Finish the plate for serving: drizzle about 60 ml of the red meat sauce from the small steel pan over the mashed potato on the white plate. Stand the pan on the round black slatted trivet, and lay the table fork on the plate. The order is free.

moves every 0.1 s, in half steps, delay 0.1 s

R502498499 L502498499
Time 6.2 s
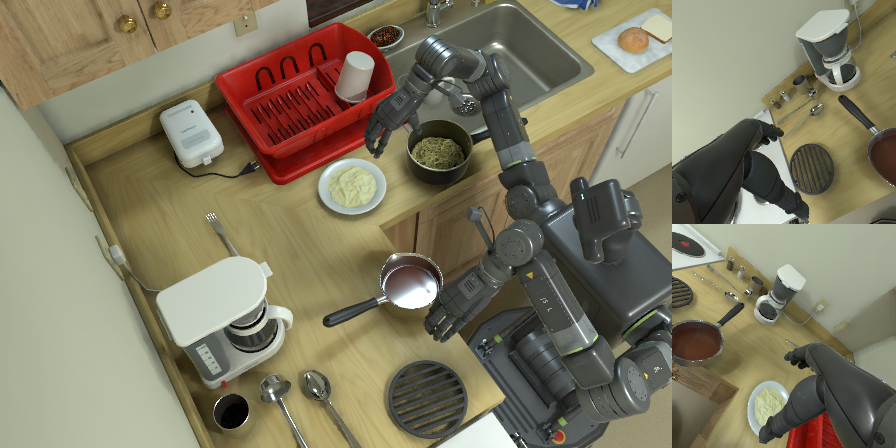C558 R521793483501600502413502450096t515488623i521606624m504606625r487607622l472604602e579798536 L543796376500600502586499551096t515512623i521394624m504394625r487393622l472396602e607782333

R504490500 L504490500e490504503
R505474501e498484504 L505474501e477506508
R507456500499500503500e499466505 L507458500499500503500e477494513
R504450500e500454504 L504450500e490476515
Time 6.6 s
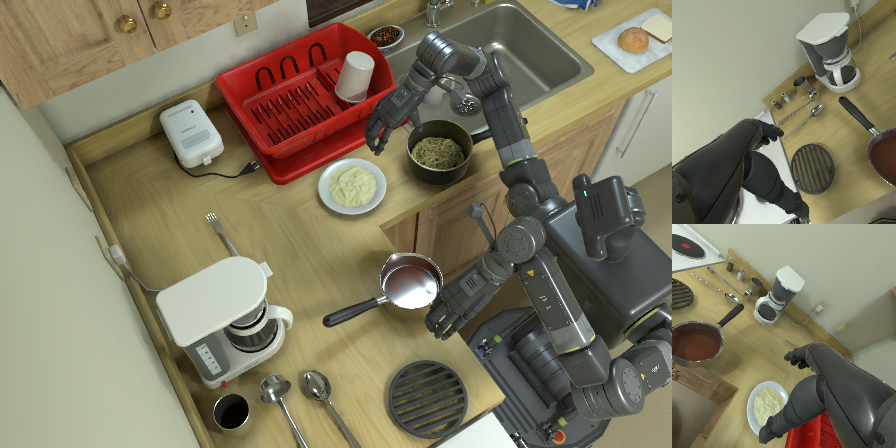C558 R522789484501600502413501450096t515488623i521606624m504606625r487607622l472604602e579796536 L544792377499600502586500551096t515512623i521394624m504394625r487393622l472396602e605783333

R503450498e504448502 L503450498500500500500e499466514
R500458496e501454502 L500460496e502468511
R497474495502500499500e496470505 L497478495e499478505
R494492494 L495496496
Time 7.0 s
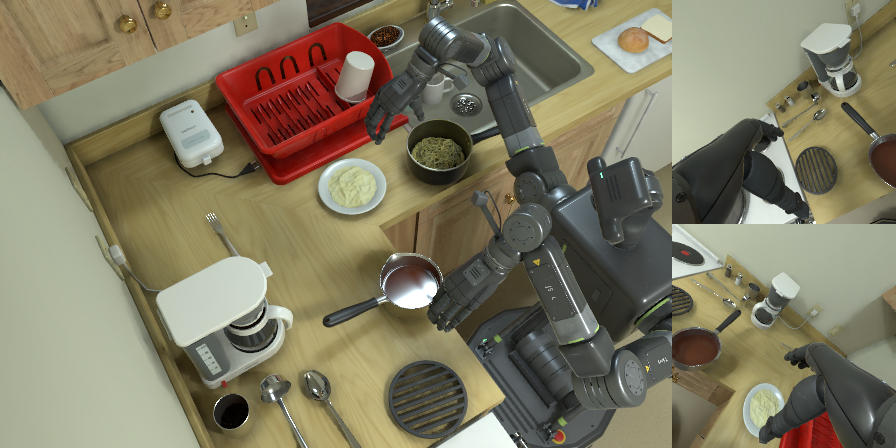C558 R522780484500600502413501450096t515488623i521606624m504606625r487607622l472604602e579785537 L544783376499600501586500551096t515512623i521394624m504394625r487393622l472396602e604776335

hold
hold
hold
hold
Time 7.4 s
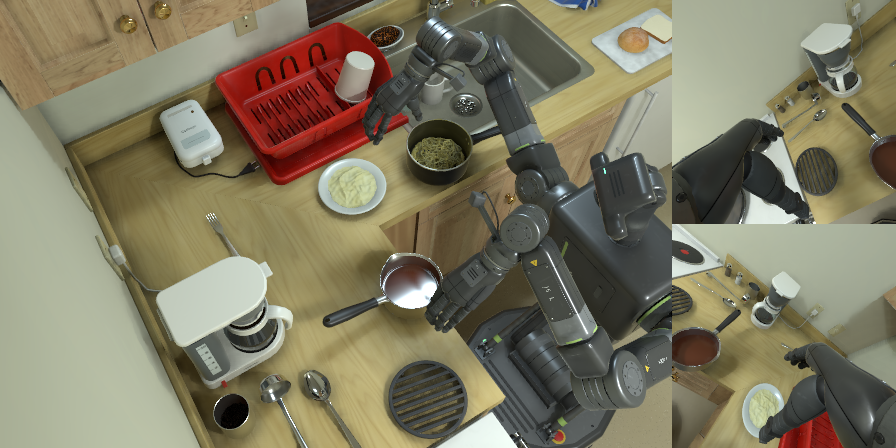C558 R521780483501600502413502450096t515488623i521606624m504606625r487607622l472604602e579785537 L543784376499600501586500551096t515512623i521394624m504394625r487393622l472396602e604776335

hold
Rt515509502i501506498m500502500
Rt545536498i502518491m500514497r499507498l499501499
Rt560566481i504527484m500523494r498516493l497504498 L501498497
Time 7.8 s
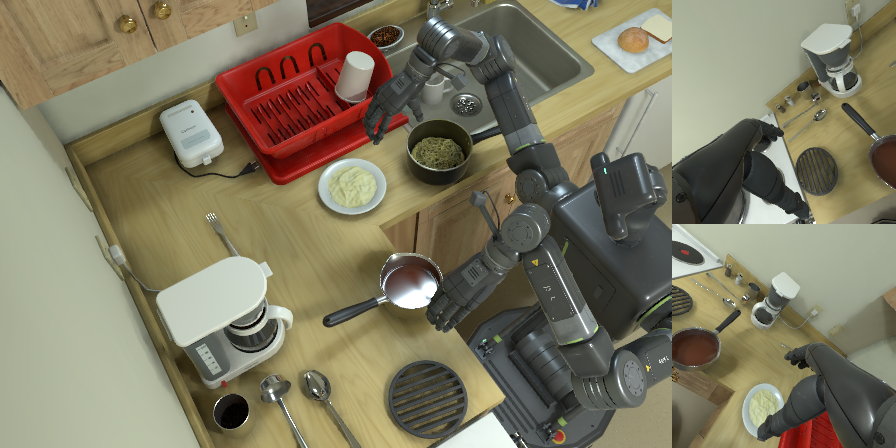C558 R521780483500600502413501450096t523492624i522608623m504608625r487607622l472604602e579785537 L544783376499600501586500551096t515512623i521394624m504394625r487393622l472396602e604776335

Rt542587461i505531477m500535485r496531482l493511492
Rt503583453i503520483m501530483l489519483
Rt480555467i502510490r497521484l492513487
Rt481525485m500509492r498510491l495508492
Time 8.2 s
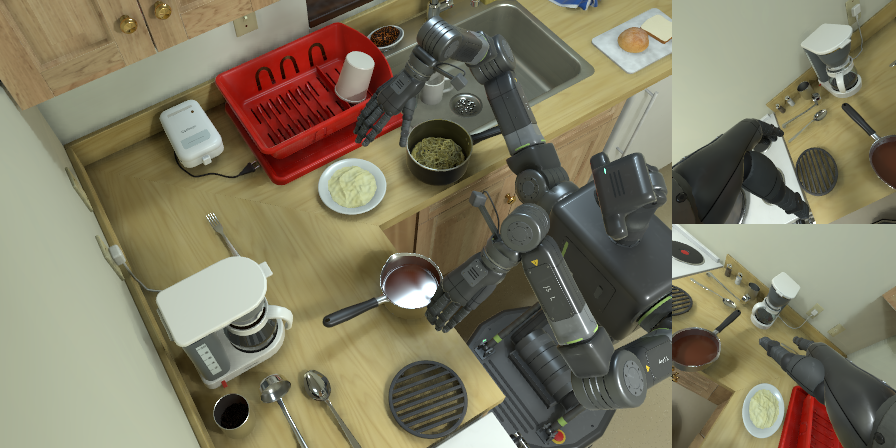C558 R521780483501600502413502450034t568594579i526639603m505647608r483640603l463619591e579785537 L543783376499600501586500551096t515512623i521394624m504394625r487393622l472396602e604776335

Rt490508497i500496503m500501499r499505495
Rt498500501i498475511m500484510r500493505l499500500
Rt503497503i497454508m500457514r502469516l502484510
Rt503496503i498450497m500446507r504447512l506463511
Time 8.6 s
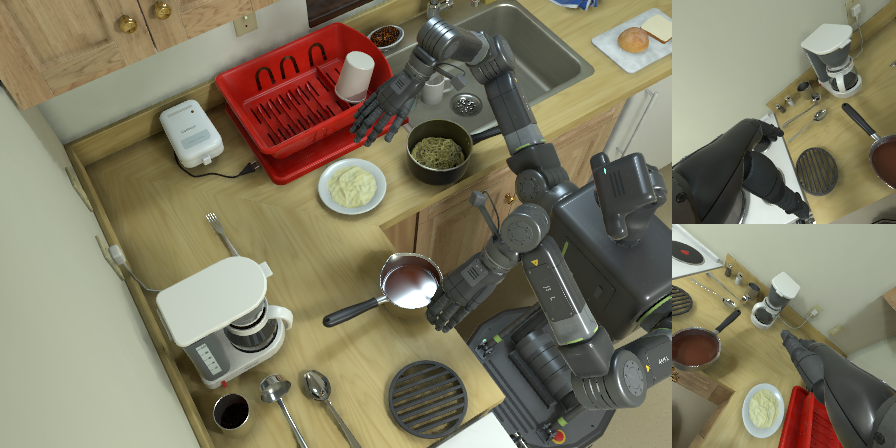C558 R521780483501600502413502450007t560601577i524613615m504631617r483634607l461617592e579785537 L543783376499600501586500551096t515512623i521394624m504394625r487393622l472396602e604776335

Rt505496502i499470492m500456497r503451501l507455502
Rt503497501m500477494r502465492l505466493
Ri500496497
Rt501498501m500495497l500494496
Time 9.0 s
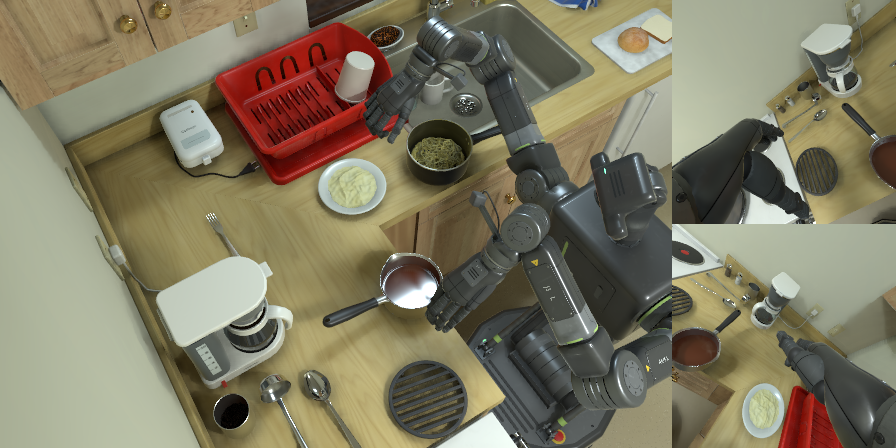C558 R521780483501600502413501450000t564597579i523583607m504587614r486580607l468571592e579785537 L543783376499600501586500551096t515512623i521394624m504394625r487393622l472396602e604776335

hold
R502500499499500498500
R498504504499498498500
R493512508496496498500
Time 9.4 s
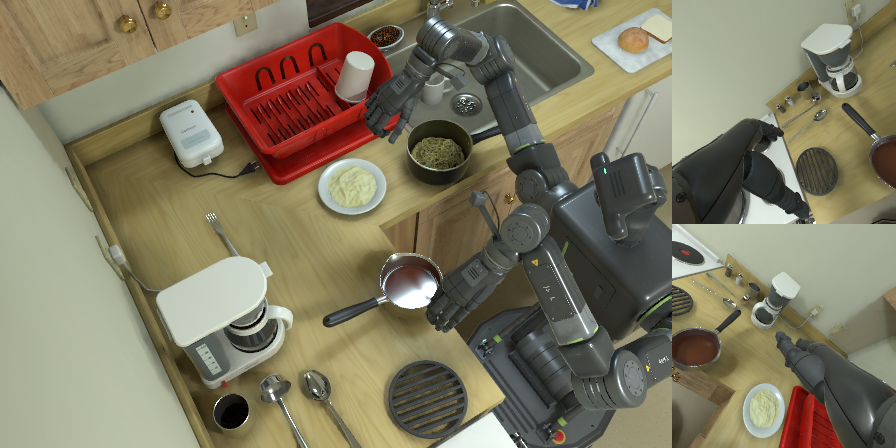C558 R521781484501600502414502450000t564595580i523581605m505584611r487579606l468569591e579785537 L544783376499600501586500551096t515512623i521394624m504394625r487393622l472396602e604776335

R487522514494492497500e492528509
R482530517493490495500e493534511
R478540517493486495500e485542511
R473550513492482493500e477548508
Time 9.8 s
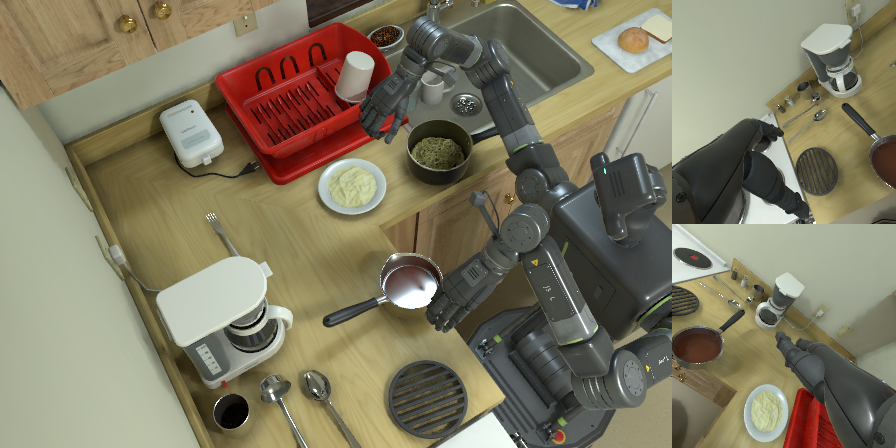C558 R518787487504600497417502444000t564595580i523581605m505584611r487579606l468569591e576792539 L543783376499600501586500551096t515512623i521394624m504394625r487393622l472396602e604776335

R468560509490478494500e474558508
R464566502488474495500e467562503
R462574490485470495500e460570498
R462580474486466496500
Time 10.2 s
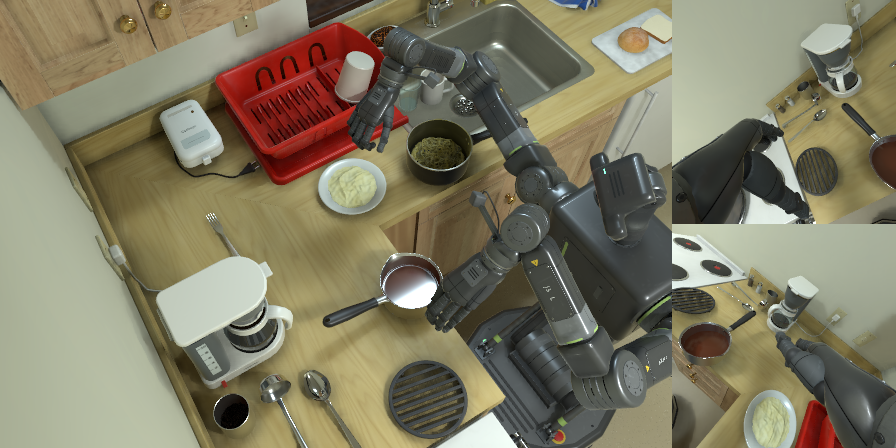C558 R510801488510599489429499429000t564595580i523581605m505584611r487579606l468569591e570805540 L543783376499600501586500551096t515512623i521394624m504394625r487393622l472396602e604776335

R462582457487460498500
R461580440488456500500
R464578421489454502500e430564459
R468574403490450503500e430556450
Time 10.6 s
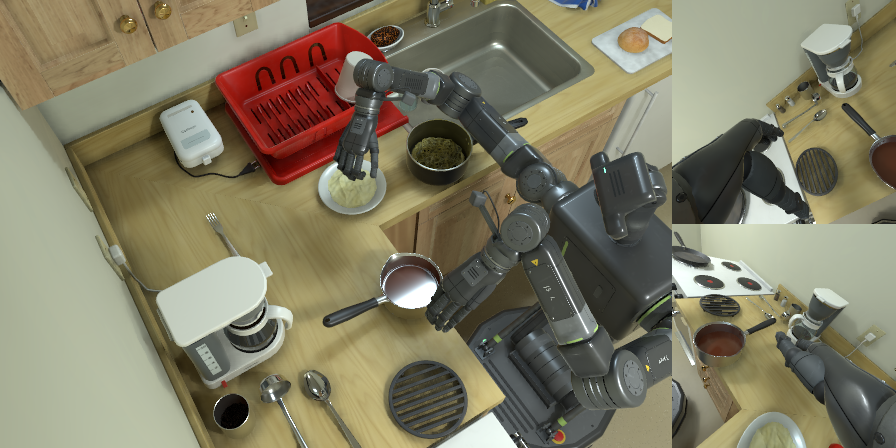C558 R502818477515598484453493412000t564595580i523581605m505584611r487579606l468569591e558819535 L543783376499600501586500551096t515512623i521394624m504394625r487393622l472396602e604776335

R474564390491448508500e429538441
R480554380493450508500e434526437
R488548375496452509500e439516434
R497538377498456513500e442504432
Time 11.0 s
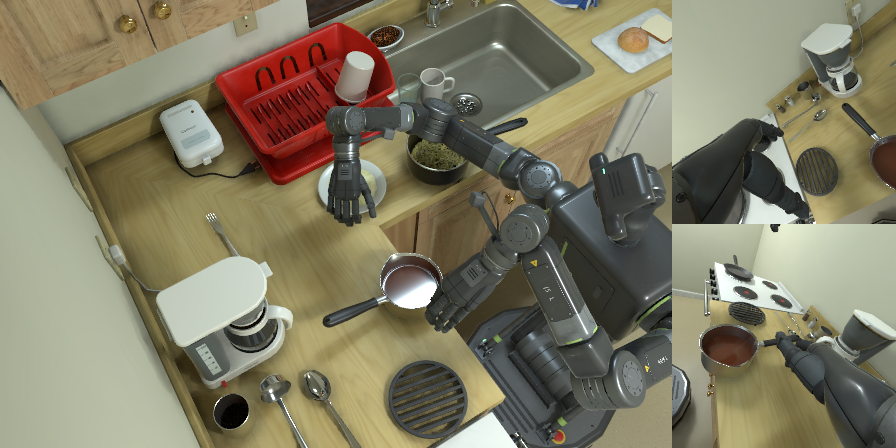C558 R497830454516598485488487402000t564595580i523581605m505584611r487579606l468569591e544825521 L543783376499600501586500551096t515512623i521394624m504394625r487393622l472396602e604776335

R501532382501458513500e450492432
R507526388503460514500e453484430
R509520396506464515500e458474432
R511516403507468517500e465468435
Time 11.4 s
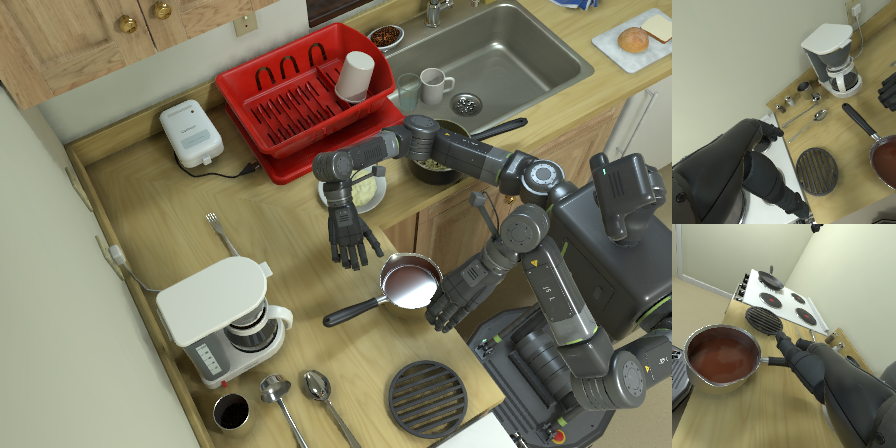C558 R497837431510599492518490402000t564595580i523581605m505584611r487579606l468569591e533822507 L543783376499600501586500551096t515512623i521394624m504394625r487393622l472396602e604776335

R512510412508470518500e472464440
R512508424511472519500e479460443
R512506436511474519500e484460447
R510504446510478517500e487460452
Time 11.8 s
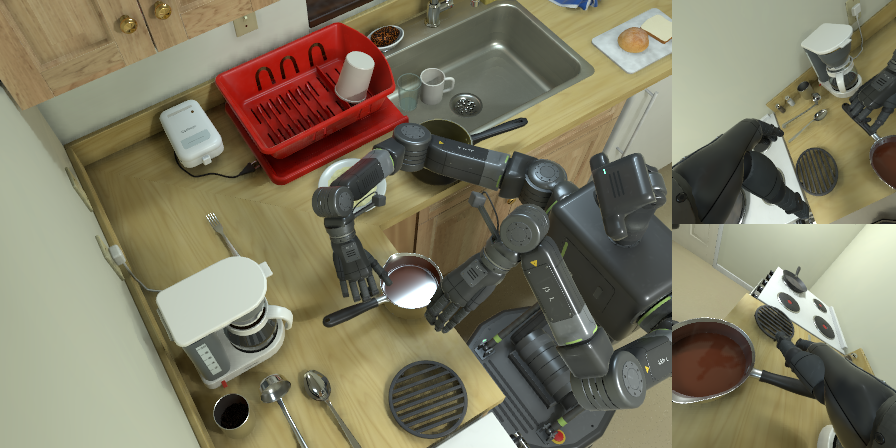C558 R498839415498600500538500408000t564595580i523581605m505584611r487579606l468569591e528813494 L543783376499600501586500551096t515512623i521394624m504394625r487393622l472396602e604776335

R506504455509480516500e490464458
R504500463509484516500e492468463
R505496472508488514500e496470470
R504496479507490512500e498470473 L505496501500500500500
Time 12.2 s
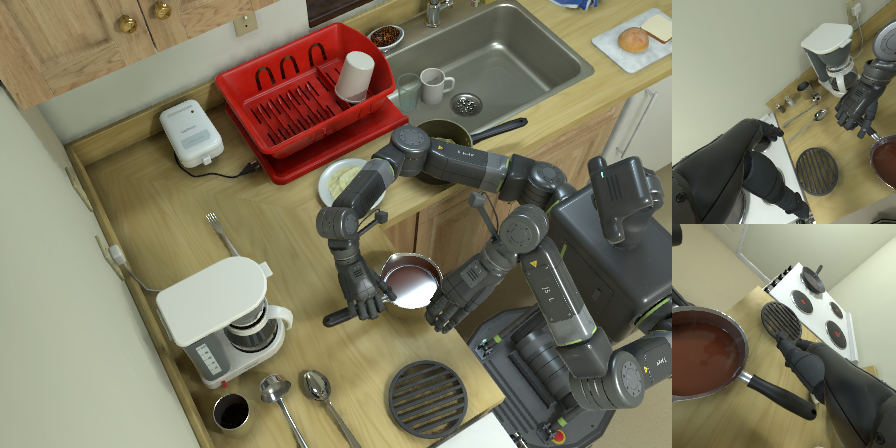C558 R497840408489599505548510413000t564595580i523581605m505584611r487579606l468569591e527808488 L543783376499600502586500551096t515512623i521394624m504394625r487393622l472396602e604777336

R504496486505492509500e501478481 Le502492499
R504500491e498490489
R501502495501498502500
R501496497
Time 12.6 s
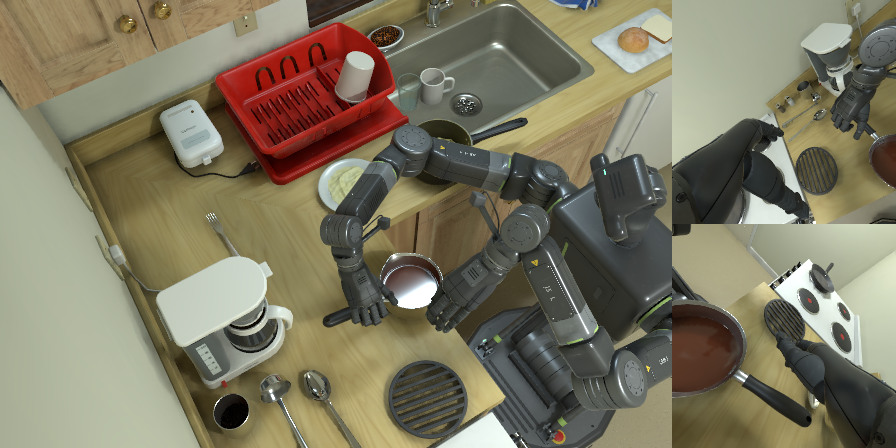C558 R498840406484598508551515415000t564595580i523581605m505584611r487579606l468569591e527804484 L544784376500600502586500551096t515512623i521394624m504394625r487393622l472396602e604776335

hold
hold
hold
L503498498
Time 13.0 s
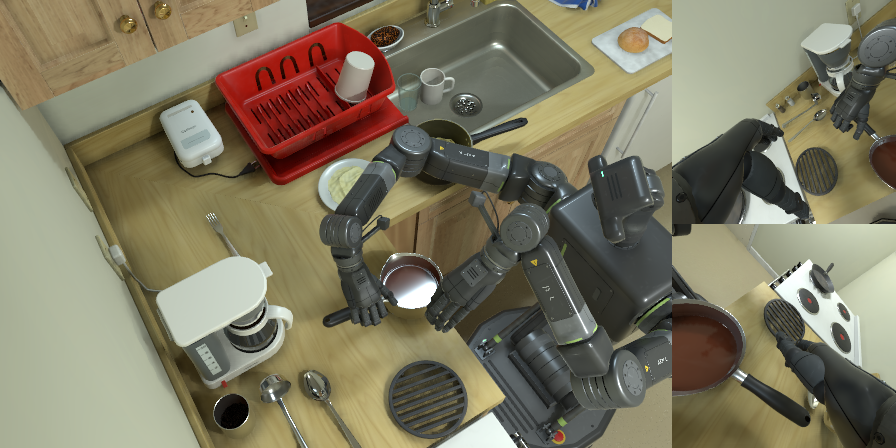C558 R497840406483598507551515416000t564595580i523581605m505584611r487579606l468569591e527803484 L543783376499600502586500551096t515512623i521394624m504394625r487393622l472396602e604776336

R502498499
R503496498
hold
hold
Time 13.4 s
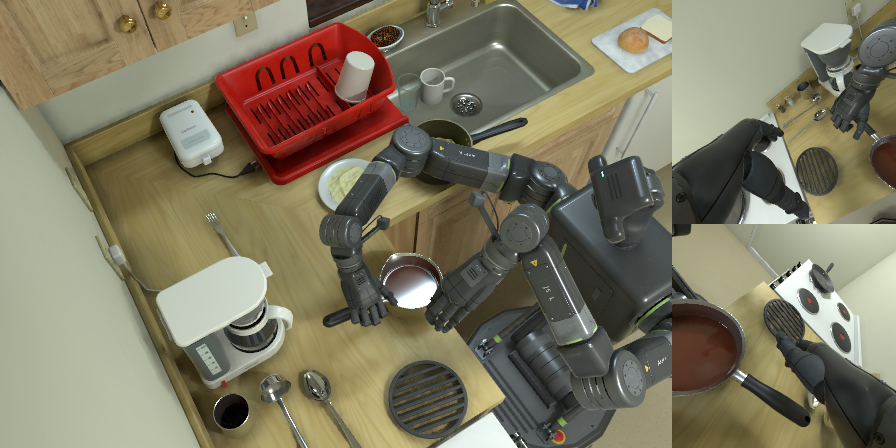C558 R497840406483598507551515416000t564595580i523581605m505584611r487579606l468569591e527803484 L543783376499600502586500551096t515512623i521394624m504394625r487393622l472396602e604776336

R504496500
hold
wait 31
R502500499e498510497 L503500498e497502499
R503512498502500499500e487556489 L501512497e494512497
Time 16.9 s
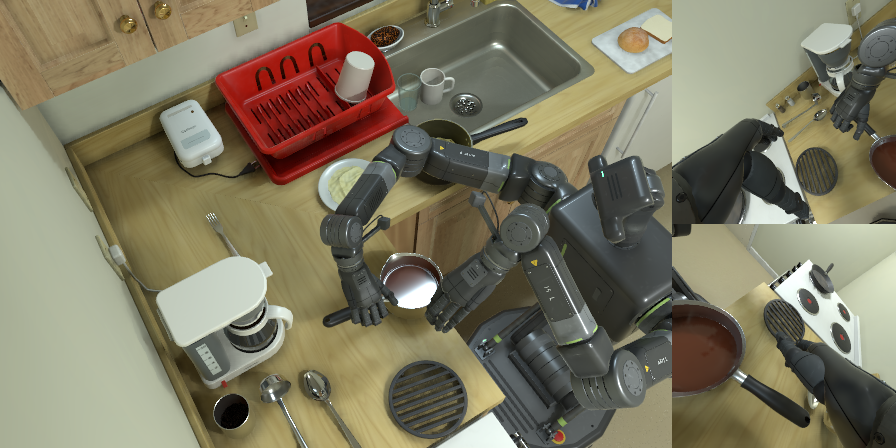C558 R498840406483598507551515416000t564595580i523581605m505584611r487579606l468569591e527804484 L543783376499600502586500551096t515512623i521394624m504394625r487393622l472396602e604776336

R501532497e480606481 L498532497502500499500e492528493
R499552498e477632476 L498548497e491542492
R499552498e481628474 L500550496e492544491
R503542501e482616473 L504542500e493538492
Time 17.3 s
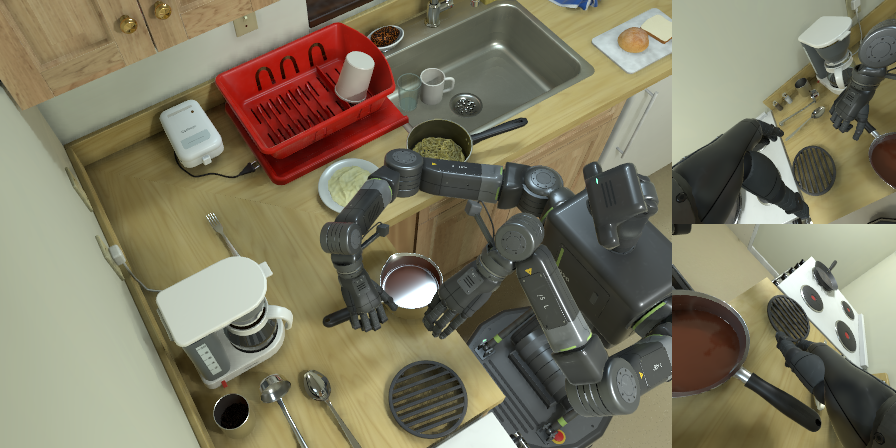C558 R497849405484598508551515416000t564595580i523581605m505584611r487579606l468569591e523827480 L542792375500600502586499551096t515512623i521394624m504394625r487393622l472396602e602784334

R507524500e486596471 L510526501e496528498
R508504502499500503500e490566471 L512508505498500501500e501512502
Re497532479 L511496503
hold
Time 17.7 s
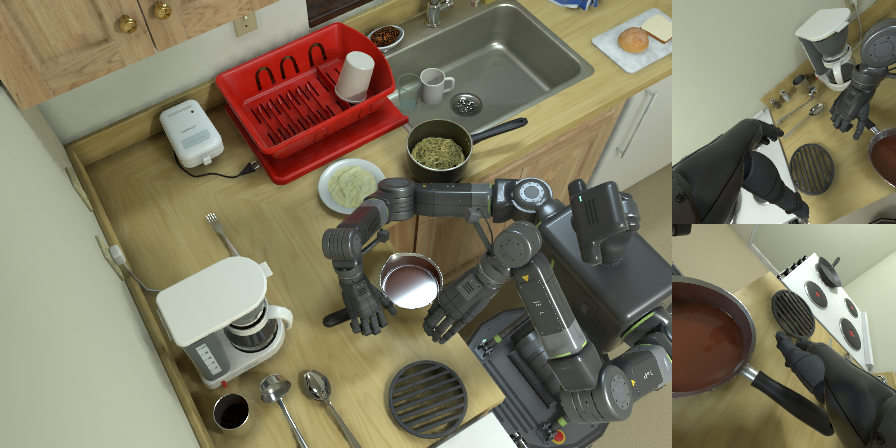C558 R497852406483598507551515415000t564595580i523581605m505584611r487579606l468569591e521842475 L543796376500600501586500551096t515512623i521394624m504394625r487393622l472396602e602787333

hold
hold
hold
hold
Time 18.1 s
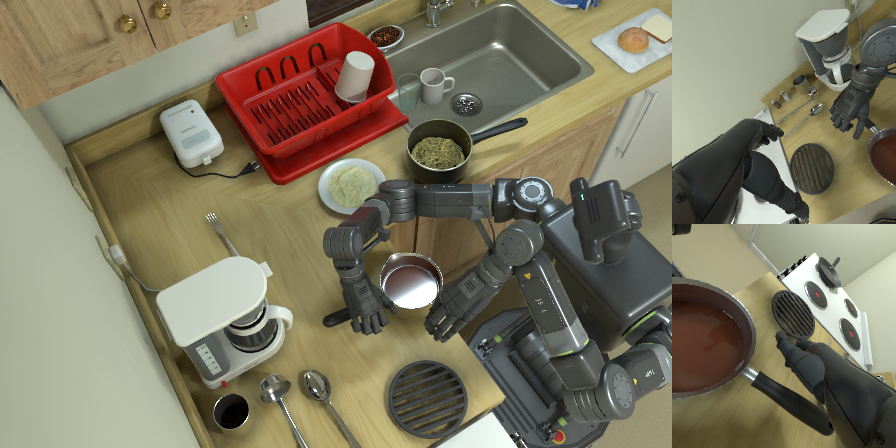C558 R497852406483598508551515416000t564595580i523581605m505584611r487579606l468569591e521842475 L543796376500600502586499551096t515512623i521394624m504394625r487393622l472396602e602787333

R503500501
R503502501
R502506503
R502508503
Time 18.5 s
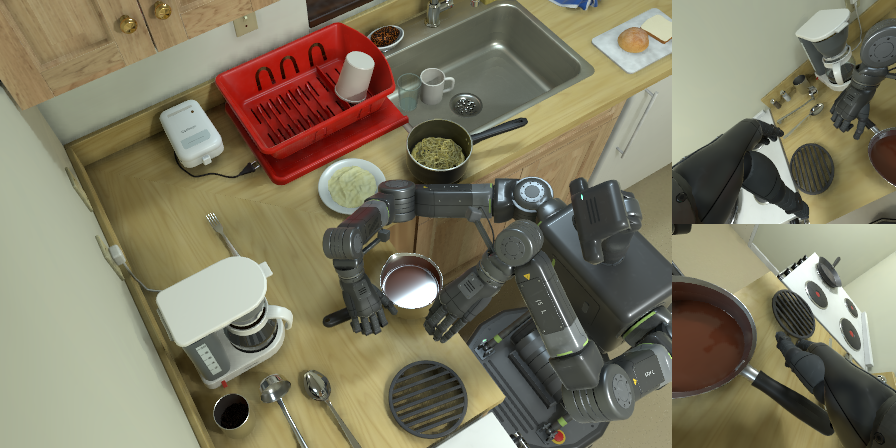C558 R497853406483598508551515416000t564595580i523581605m505584611r487579606l468569591e521842475 L543796376500600502586499551096t515512623i521394624m504394625r487393622l472396602e602787333

R500510504
R499510503502500499500
R501510502
R501508502
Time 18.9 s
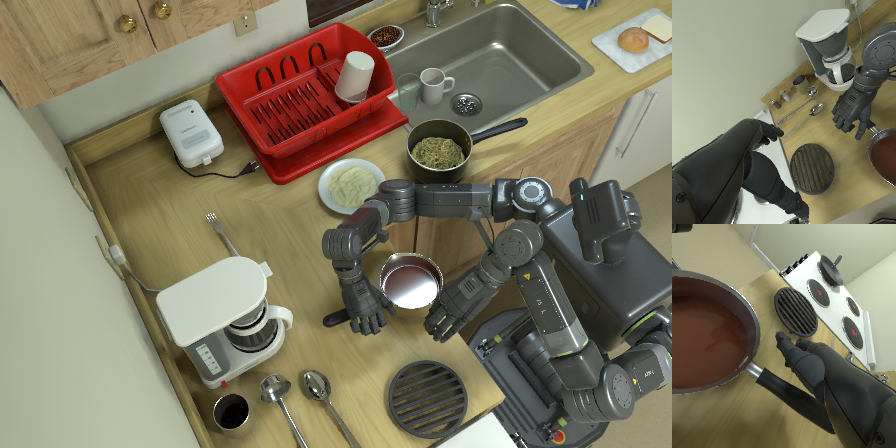C558 R497855407484598508551516416000t564595580i523581605m505584611r487579606l468569591e521843476 L543796376500600502586499551096t515512623i521394624m504394625r487393622l472396602e602787333

R502508503
R502508503
R502510503
R501510502
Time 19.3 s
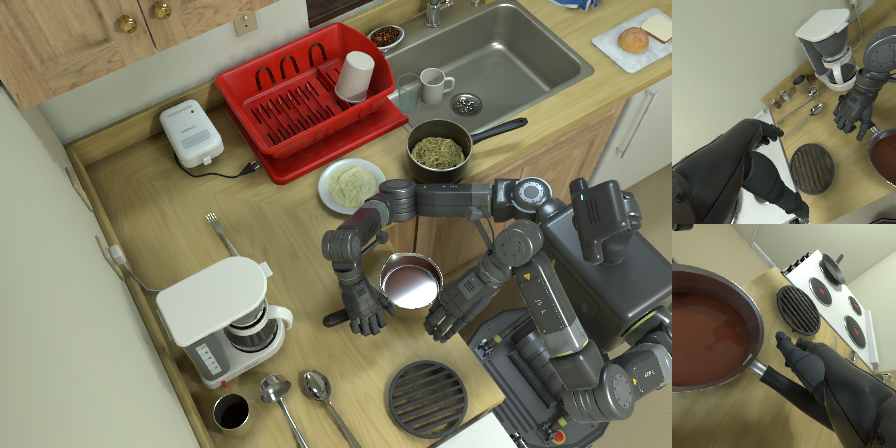C558 R497858408483598508551516416000t564595580i523581605m505584611r487579606l468569591e522845477 L543796376500600502586499551096t515512623i521394624m504394625r487393622l472396602e602787333

R501510502
R501510502
R501510502
R502508503
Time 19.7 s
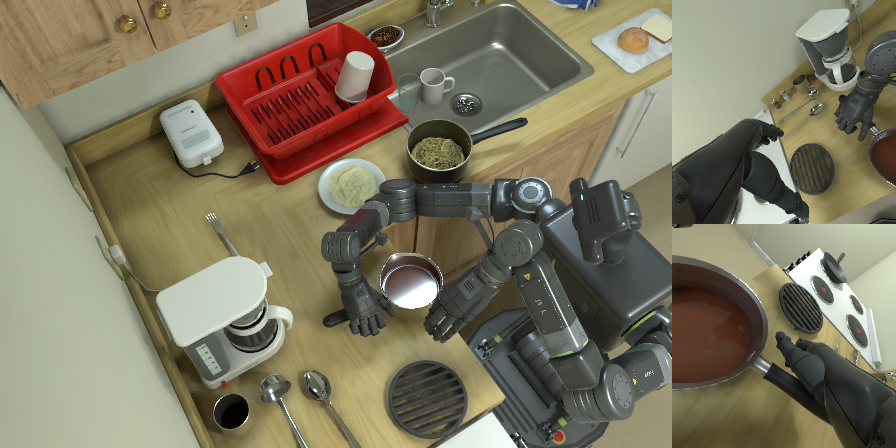C558 R496860408484598508551516416000t564595580i523581605m505584611r487579606l468569591e522846478 L543796376500600502586499551096t515512623i521394624m504394625r487393622l472396602e602787333

R502508503
R500508504
R499510503
R499510503
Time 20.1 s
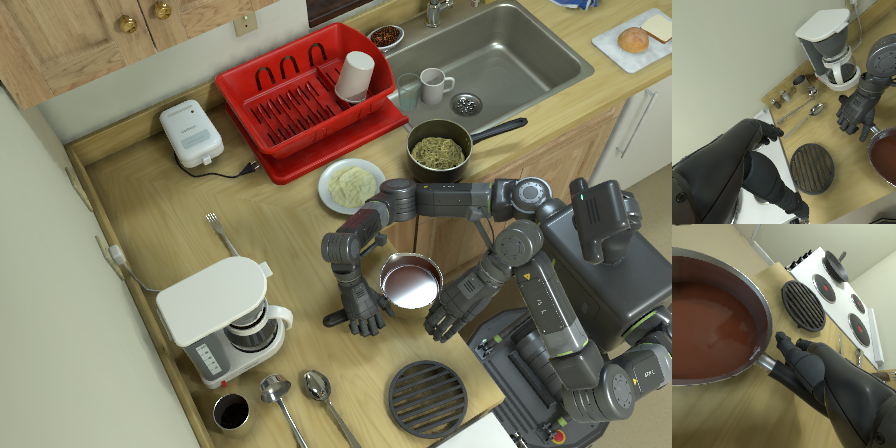C558 R496863409484598508551516416000t564595580i523581605m505584611r487579606l468569591e522847479 L543796376500600502586499551096t515512623i521394624m504394625r487393622l472396602e602787333

R501508502502500499500
R501506502
hold
R503500501
